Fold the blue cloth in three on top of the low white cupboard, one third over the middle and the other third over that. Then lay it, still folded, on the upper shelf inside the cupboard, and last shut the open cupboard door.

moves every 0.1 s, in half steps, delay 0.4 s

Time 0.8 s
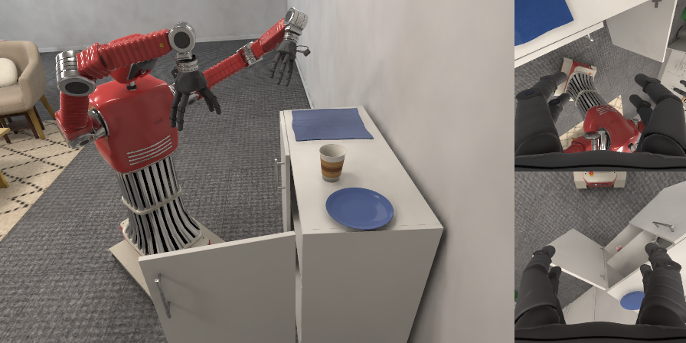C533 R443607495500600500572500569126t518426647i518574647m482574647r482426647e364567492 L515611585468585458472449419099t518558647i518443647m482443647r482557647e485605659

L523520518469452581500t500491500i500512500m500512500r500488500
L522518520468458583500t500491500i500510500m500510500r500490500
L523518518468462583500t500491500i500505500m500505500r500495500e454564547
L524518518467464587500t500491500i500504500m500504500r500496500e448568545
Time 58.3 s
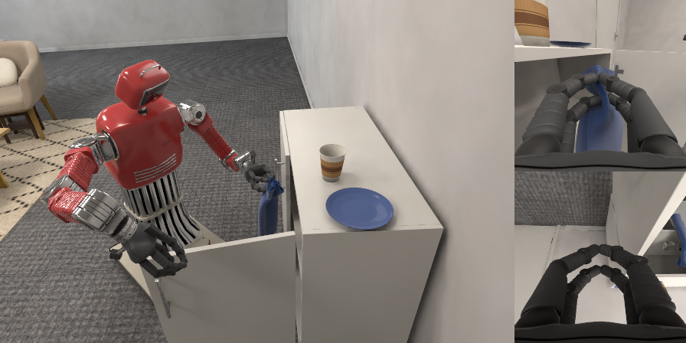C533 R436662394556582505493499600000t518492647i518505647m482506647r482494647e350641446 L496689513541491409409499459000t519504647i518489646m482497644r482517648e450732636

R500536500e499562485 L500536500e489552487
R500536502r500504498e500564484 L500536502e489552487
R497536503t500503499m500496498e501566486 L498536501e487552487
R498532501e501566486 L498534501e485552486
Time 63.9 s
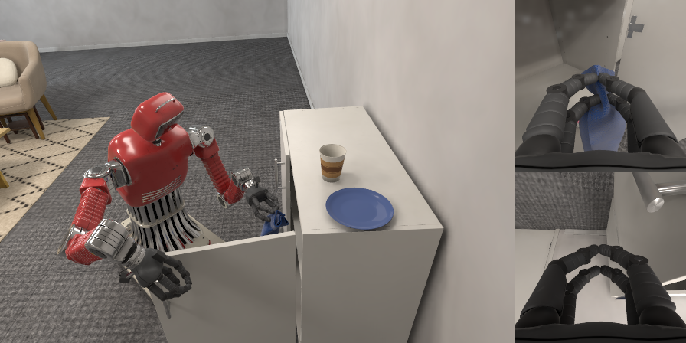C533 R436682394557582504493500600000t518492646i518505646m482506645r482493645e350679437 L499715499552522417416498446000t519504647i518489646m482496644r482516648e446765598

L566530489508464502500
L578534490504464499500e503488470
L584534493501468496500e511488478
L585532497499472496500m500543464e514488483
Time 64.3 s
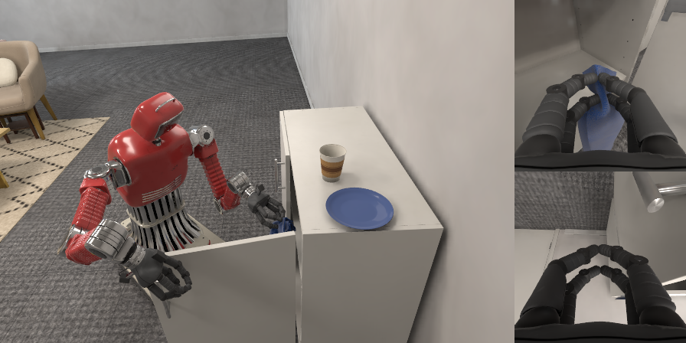C533 R436683394557582504493499600000t518492646i518505646m482506645r482493645e350679437 L507720495568535435431501428000t519504647i518489646m482495645r482516648e443762583

L581528496497474495500e516488483
L579526498496478493500i500548463
L579528498496480493500
L580528500496480493500
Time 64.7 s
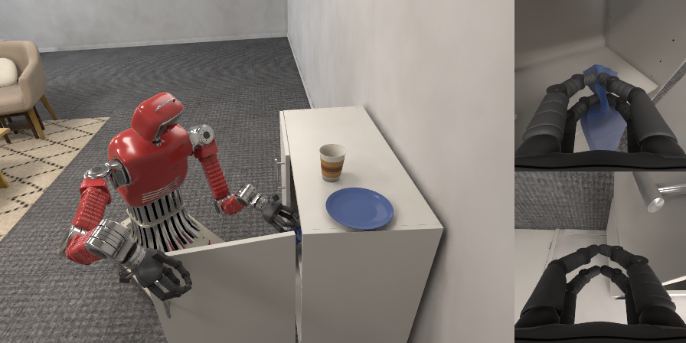C533 R436683394557582504493499600000t518492646i518505646m482506645r482493645e350679437 L524728494582535455450504413000t519504647i518488646m482494645r482515647e444759576

L576524499496480493500r500451463
L576524499497480495500
L577524498497482495500e537472476
L574524499497482497500e540466477
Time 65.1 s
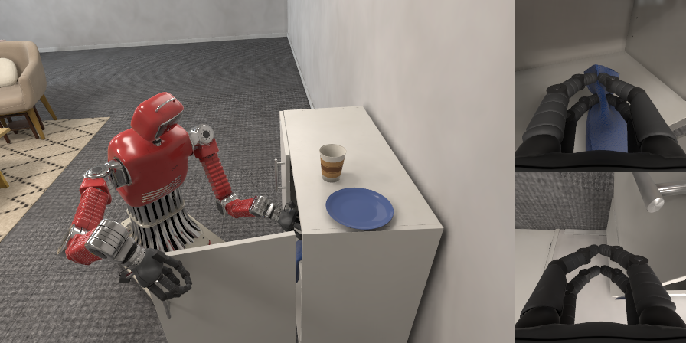C533 R436683394557582504493499600000t518492646i518505646m482506645r482493645e350679437 L542735493590531468466504406000t518503647i518488647m482494646r482515647e448757572

L576526499496480499500m500544463e542460471
L573522497498480501500e544450461
L573524497499478506500e549438456
L569518496499480512500e554424455
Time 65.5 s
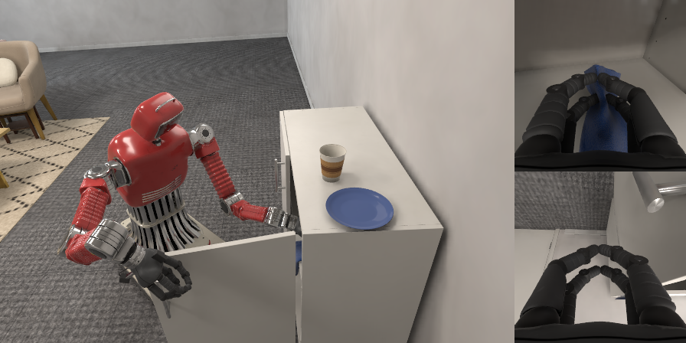C533 R436683394557582504493500600000t518492646i518505646m482506645r482493645e350679437 L556740493594527479477503403000t518503647i518488647m482494646r482515647e454751567

Rr500504499 L564516497498484516500
L560514498498490516500
L554514498499496514500
L547510503497500512500m500545462
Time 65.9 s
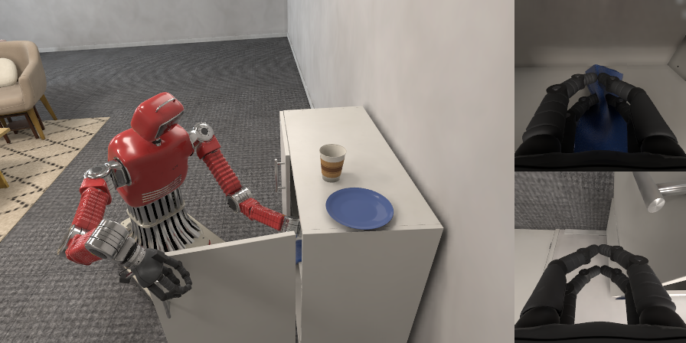C533 R436683394557582504493499600000t518492646i518505646m482506645r482493645e350679437 L573746493596528494493502400000t518503647i518488647m482493646r482514647e464740559

L534506502496504507500
L518504502
L508498502
hold
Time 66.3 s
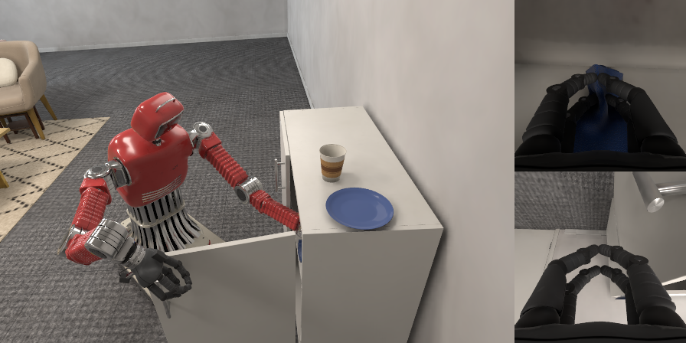C533 R436683394557582504493500600000t518492646i518505646m482507646r482494646e350679437 L588751493592539501501501400000t518503647i518488647m482493646r482514647e475722552

hold
hold
hold
hold
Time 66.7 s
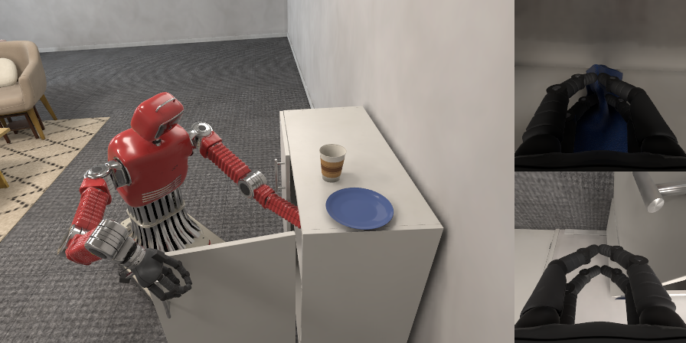C533 R436683394557582504493499600000t518492646i518505646m482507646r482494646e350679437 L592752493591541499499499400000t518503647i518488647m482493646r482514647e480714551

hold
L498498501t500467476i500546466m500542466r500454467
L498500501t500485489i500528483m500524484r500472484
L498500501t500514498i500497497m500491498r500502497
Lt500528500i500480500m500475500r500518500
L500496502t500530500i500475500m500473500r500521500
L500492502t500521501i500478502m500475500r500521501
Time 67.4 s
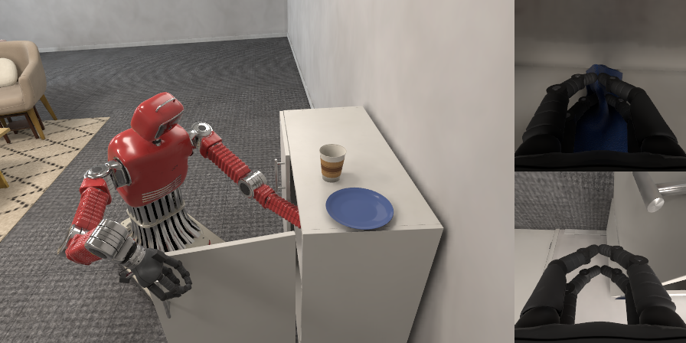C533 R436682394557582504493499600000t518492646i518505646m482507646r482494646e350679437 L591752493591541499499499400000t518503647i518488647m482493646r482514647e480713551

L498488501t500507500i500491500m500483499r500515500
L498490501t500499500i500499500m500496500r500505500
L498486501t500498500m500504500r500498500
L500482502m500507501r500495500
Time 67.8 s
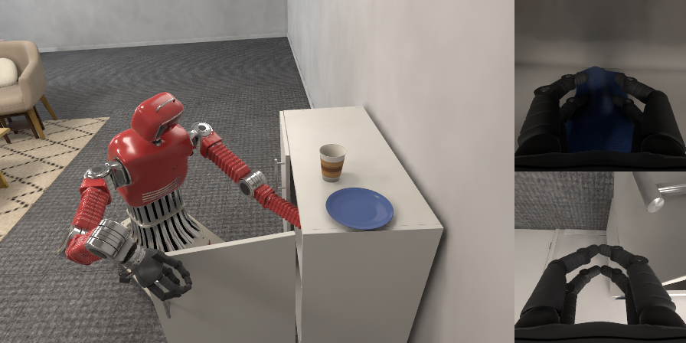C533 R436683394557582504493499600000t518492646i518505646m482507646r482494646e350679437 L591752493591541499499499400045t518531647i518471646m482470646r482529646e480713550

L495480497500500498500
L486474490500500492500
L472464487499504487500
L462458487500508484500
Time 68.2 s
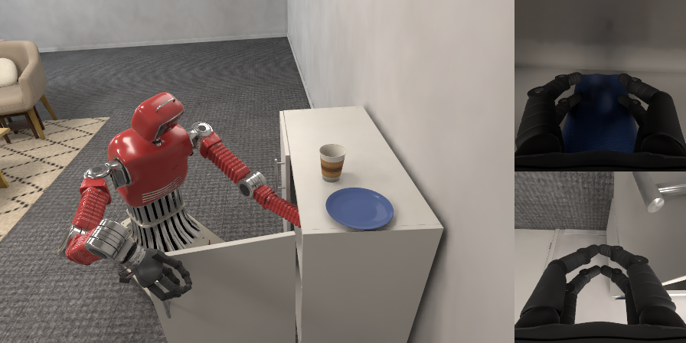C533 R436683394557582504493499600000t518492646i518505646m482507646r482494646e350679437 L591751493591541499499499400051t518533647i518466646m482462646r482538646e480715551

L447458490500510484500
L436460493500514484500
L426464501499516487500
R500496502498500500500r500503499 L414468506498520489500
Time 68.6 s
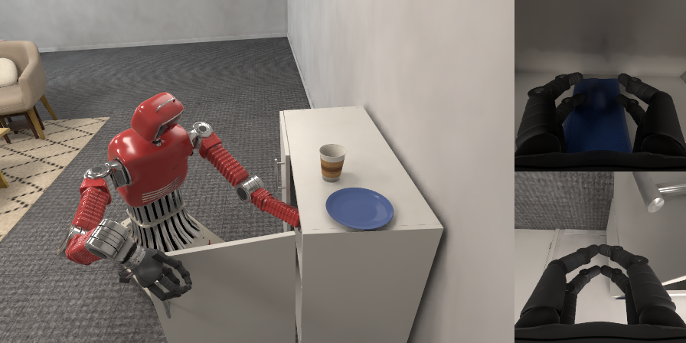C533 R436682394557582504493499600000t518492646i518505646m482507646r482494646e350679437 L589745491593537498498499400051t518533647i518467646m482467647r482534646e477720551

L407472509498522491500
L408476513499522494500
L403476518501522496500e453556553
L403474520502522500500e461546552
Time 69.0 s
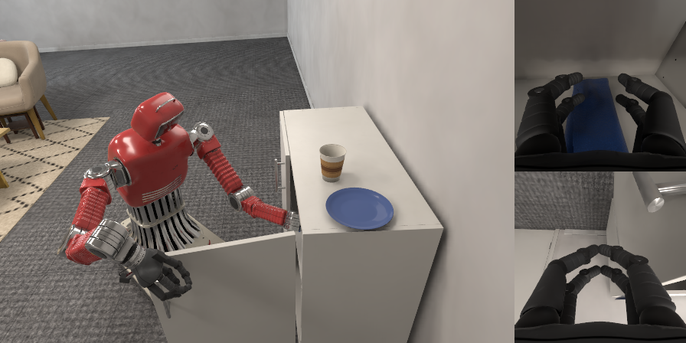C533 R436683394557582504493499600000t518492646i518505646m482507646r482494646e350679437 L576737489596527488488499401051t518533647i518467646m482467647r482534646e466737557

L407474521503522503500e465536543
L409474522505520505500e469530536
L417474520506516508500e476520525
L435476515506512508500
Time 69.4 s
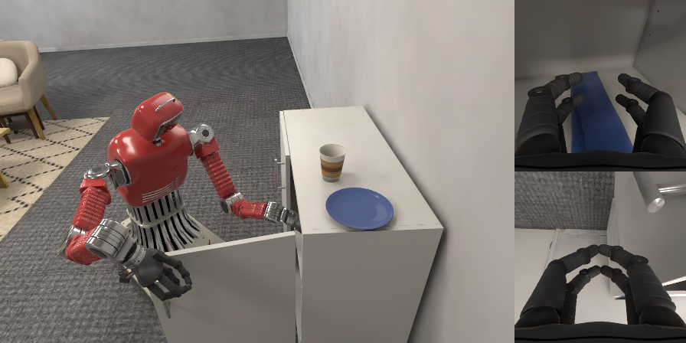C533 R436683394557582504493500600000t518492646i518505646m482507646r482494646e350679437 L555732491593523472471500404051t518533647i518467646m482467647r482534646e454751567

L456482510505508505500
L483492504
hold
L500496500
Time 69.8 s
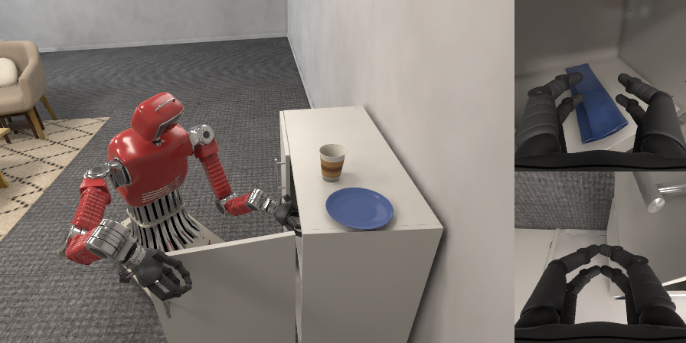C533 R436682394557582504493500600000t518492646i518505646m482507646r482494646e350679437 L534727495587528459457502410051t518533647i518467646m482467647r482534646e447758575

hold
hold
R495496521 L482506516497504497500
R489498545 L462518532496506493500
R485498554 L448528547492508490500e456538580
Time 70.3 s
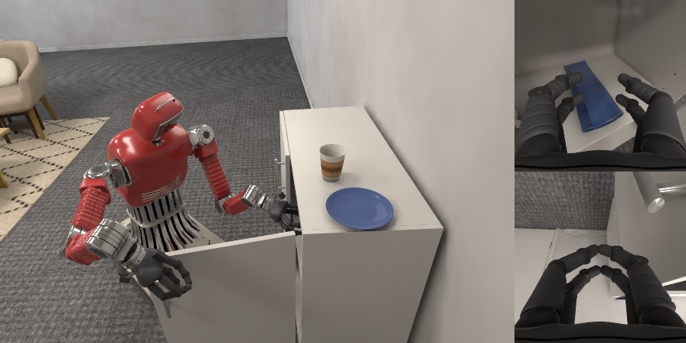C533 R436683394557582504493500600000t518492646i518505646m482507646r482494646e350679437 L530726496585530457455502411051t518533647i518467646m482467647r482534646e445759575

R487500556 L440534556490510489500e449538603
R486498569 L438538563490512489500e442530616
R482496584i500498499 L440536564492514490500e441518620
R482496592 L443542569492514490500e443510626
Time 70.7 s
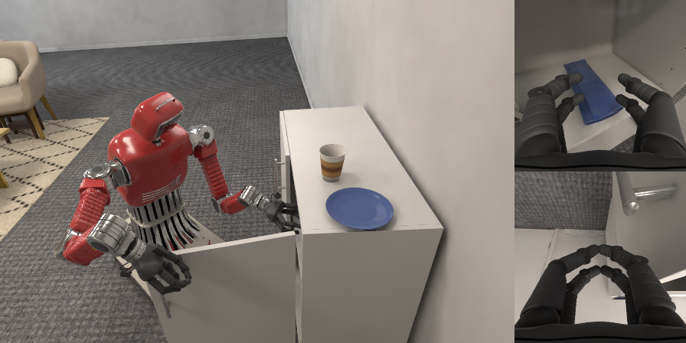C533 R434683400557582503493501600000t518492646i518505646m482507646r482494646e347682436 L525728500585526454452502412051t518533647i518467646m482467647r482534646e442762581

R488496594 L446542572494514492500e445498627
R495496591m500496499 L450540572496514493500e448486625
R499496592 L452536573495514495500e450474624
R507498592 L453538577495516495500e451464622
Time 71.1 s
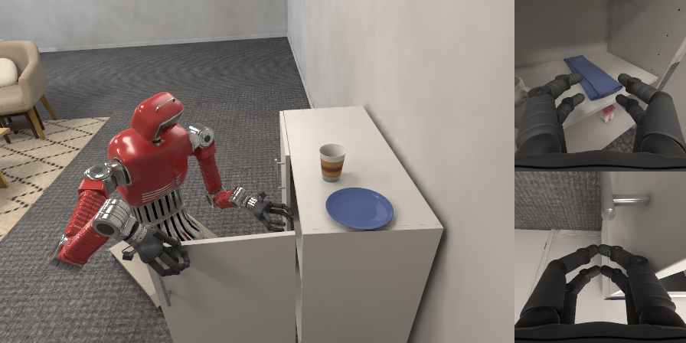C533 R431683416557582503494501600000t518491646i518504646m482507646r482494646e340687436 L511737513582517445444500417051t518533647i518467646m482467647r482534646e430768604

R513498593 L456534580497516495500e450454618
R517496592r500504498 L458532583499516498500e451444612
R520496589 L461528579498516500500e454438598
R528498591 L467524570498514500500e460440581
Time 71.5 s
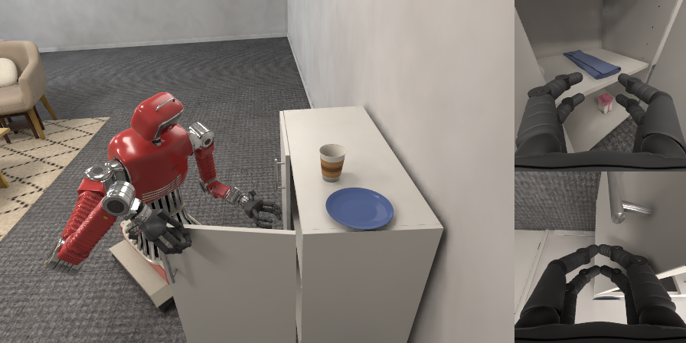C533 R430683435557582503494501600000t518491646i518504646m482506646r482493646e337691436 L500746529576511436435500424051t518533647i518467646m482467647r482534646e418765631

R533496588 L475514554498510500500e472452557
R538496583e547474503 L485506529498506500500e483474529
R542498582e550468506 Le492492508
R547496579m500497498r500504498e561476512
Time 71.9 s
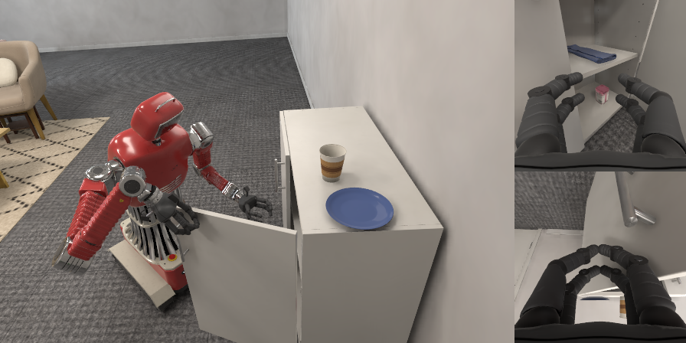C533 R434683455557582503494500600000t518491646i518504646m482506646r482493646e342691436 L491753546567509427426500432051t518533647i518467646m482467647r482534646e408754656

R553496578
R555496573t500503499
R560496570m500497499r500503499
R565498565
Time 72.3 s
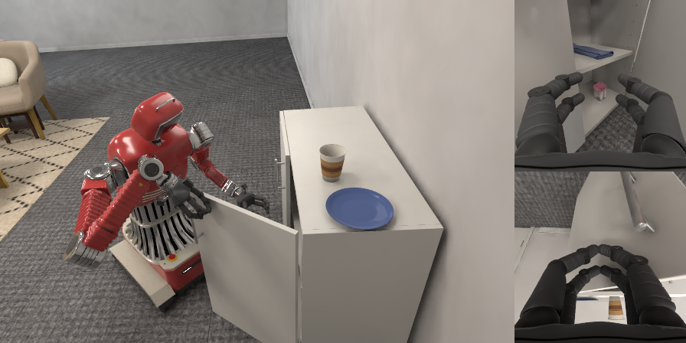C533 R442683473557582503493500600000t518491646i518504646m482506646r482493646e353687438 L488755551565508424424499435051t518533647i518467646m482467647r482534646e404747664

R568496561
R571496558
R573496554
R577498549
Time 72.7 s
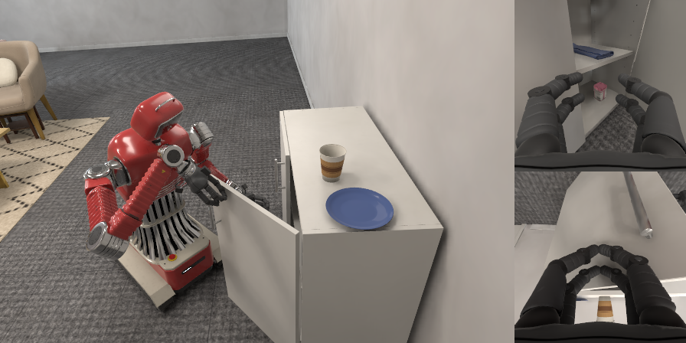C533 R455683489557582504493500600000t518492646i518505646m482506646r482493646e369683443 L488755551565508424424499435051t518533647i518467646m482467647r482534646e404747663

R580498544 L500498502
R578496537
R571496529
R566496524
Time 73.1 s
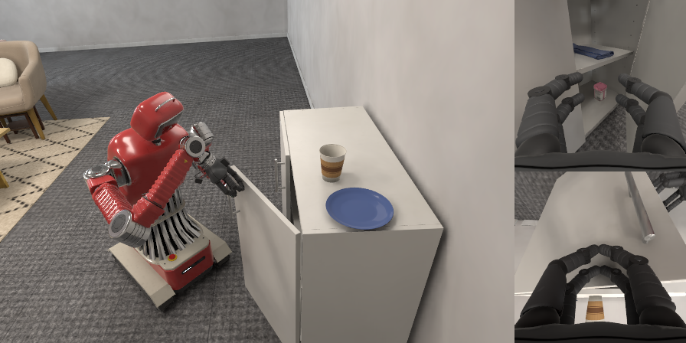C533 R468683499557582504493500600000t518492646i518505646m482506646r482493646e385680451 L488755551565508424424499435051t518533647i518467646m482467647r482534646e404747663

R563496519
R556496513
R551498510
R543496508
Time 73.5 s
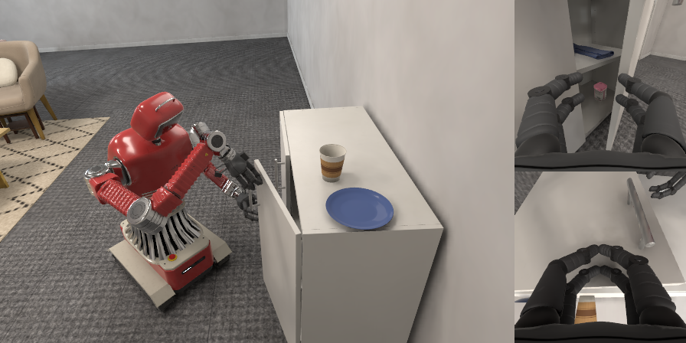C533 R485683507557582504493500600000t518492646i518505646m482506646r482493646e397676462 L488755551565508424424499435051t518533647i518467646m482467647r482534646e404747663

R539496507
R530496505
R526496504
R524496504
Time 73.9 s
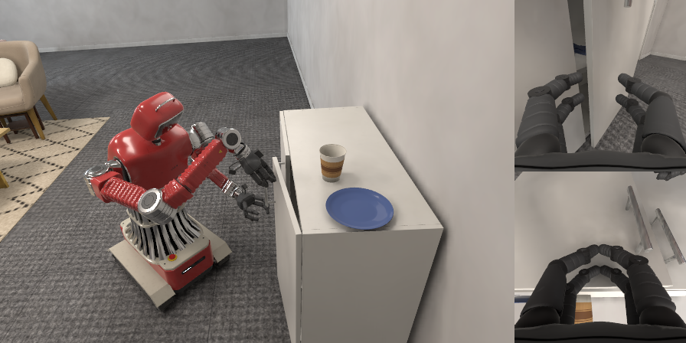C533 R499683511557582504493500600000t518492646i518505646m482506646r482493646e404674470 L488755551565508424424499435051t518533647i518467646m482467647r482534646e404747663

R520496503
R512496503
hold
hold
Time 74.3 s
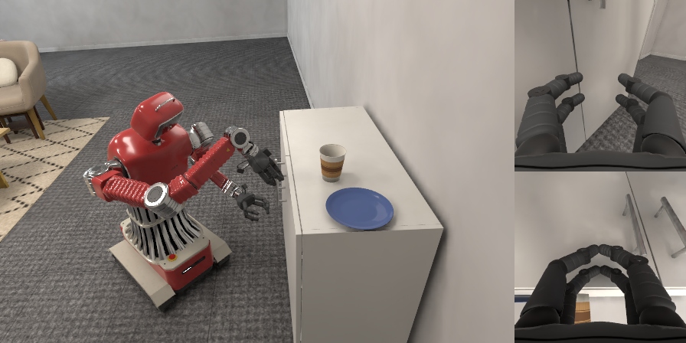C533 R506683512557582504493500600000t518492646i518505646m482506646r482493646e407672475 L488755551565508424424499435051t518533647i518467646m482467647r482534646e404747663

hold
hold
hold
R498494501
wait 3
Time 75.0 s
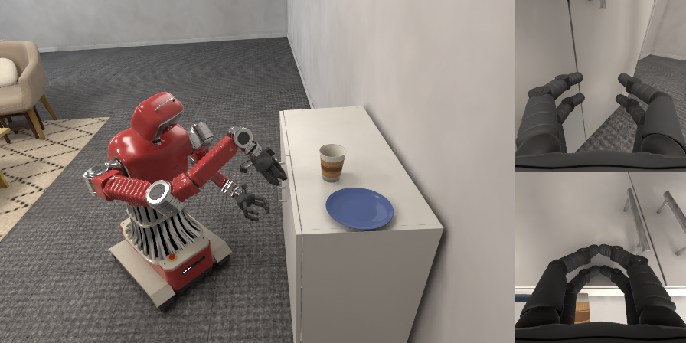C533 R508683512557582504493500600000t518492646i518505646m482506646r482493646e409671478 L488755551565508424424499435051t518533647i518467646m482467647r482534646e404747663

R470490489t500502499m500498499
R441482478t500493501i500507501m500508501r500493501
R428478473t500477502i500525502m500526502r500475502
R429480477t500469501i500537501m500537501r500464501e461500450
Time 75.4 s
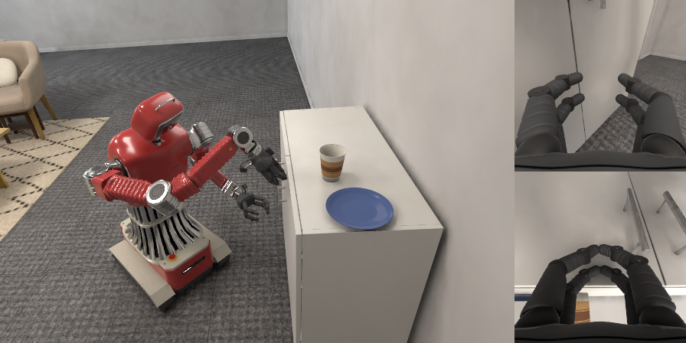C533 R508682512557582504493500600000t518492646i518505646m482506646r482493646e409671478 L488755551565508424424499435051t518533647i518467646m482467647r482534646e404747663

R426480472t500473500i500532500m500531500r500469500
R426480472t500485499m500518499r500482499
R430480475t500495499i500507499m500506499r500494499
R433482478
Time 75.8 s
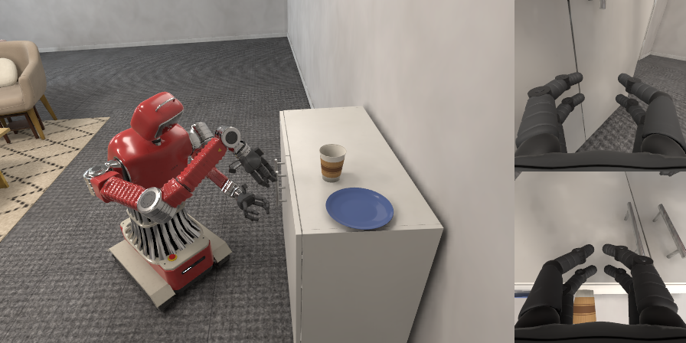C533 R497679508558582504493500600023t518478648i518517648m482519647r482480648e404672470 L488755551565508424424499435051t518533647i518467646m482467647r482534646e404747663

R456486486m500499500
Rm500499500r500501500
hold
Rt500501500i500499500
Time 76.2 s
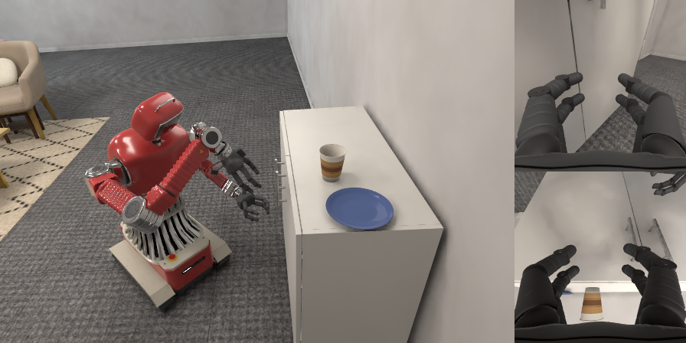C533 R483676502558581504493500600068t518458647i518542647m482543647r482457647e394673460 L488755551565508424424499435051t518533647i518467646m482467647r482534646e404747663

Rm500499500
Rr500501500
hold
Rm500499500
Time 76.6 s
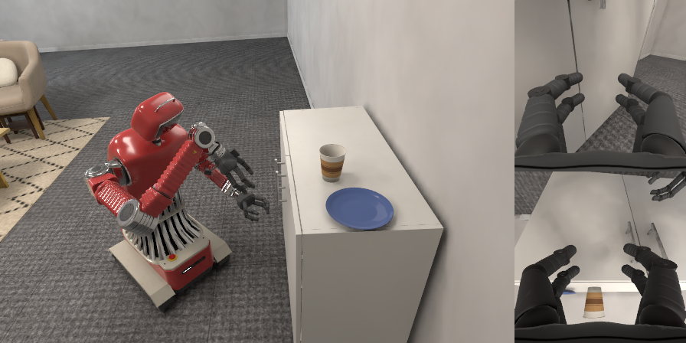C533 R478675500557582504493500600068t518458647i518542647m482542647r482458647e391673457 L488755551565508424424499435051t518533647i518467646m482467647r482534646e404747663

hold
hold
hold
hold
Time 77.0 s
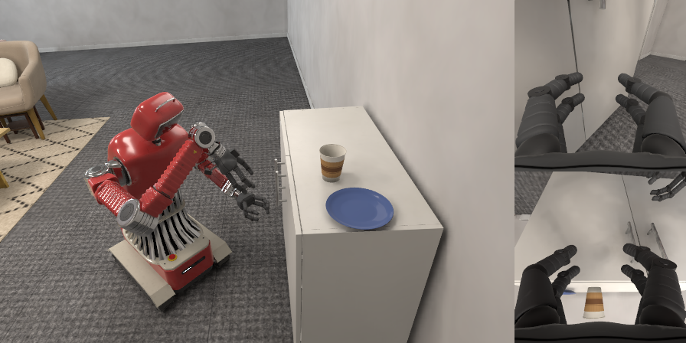C533 R478675500557582504493500600067t518459647i518541647m482542647r482458647e391673457 L488755551565508424424499435051t518533647i518467646m482467647r482534646e404747663

hold
hold
hold
hold
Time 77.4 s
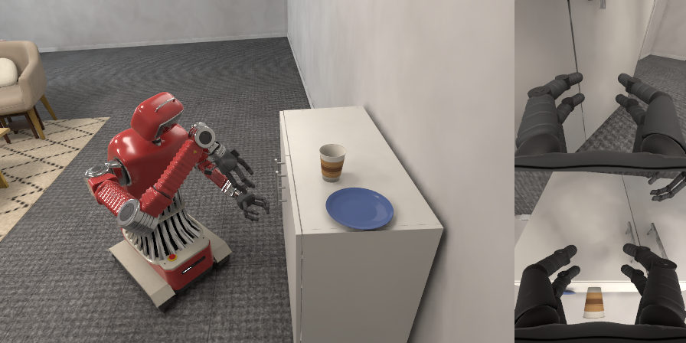C533 R478675500557582504493500600067t518459647i518541647m482542647r482458647e391673457 L488755551565508424424499435051t518533647i518467646m482467647r482534646e404747663

done
